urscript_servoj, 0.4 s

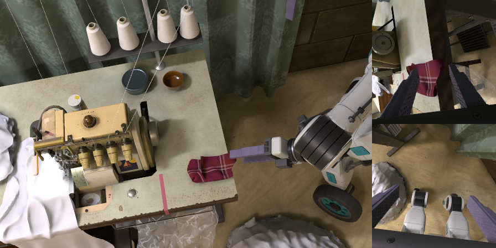R joints 99 3 -84 93 -81 96 -88, 367 64 239, 0 0 -100, 0 -100 0, 128. L joints -46 102 -37 129 -41 -72 -108, 297 495 23, 75 33 -57, -42 -42 -80, 56. Torso joints 338. Camera 59 939 1174, 33 -34 -88, -81 -58 -8
servoj([1.7279, 0.0454, -1.4625, 1.6295, -1.4065, 1.6741, -1.5409]) # right
rq_move(0) # right
servoj([-0.8059, 1.7806, -0.6530, 2.2497, -0.7209, -1.2510, -1.8784]) # left
rq_move(143) # left
set_torso([0.338])

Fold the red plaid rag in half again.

servoj([1.7280, 0.0445, -1.4631, 1.6285, -1.4066, 1.6746, -1.5408]) # right
servoj([-0.7931, 1.7080, -0.5823, 2.1784, -0.6978, -1.1641, -1.9427]) # left
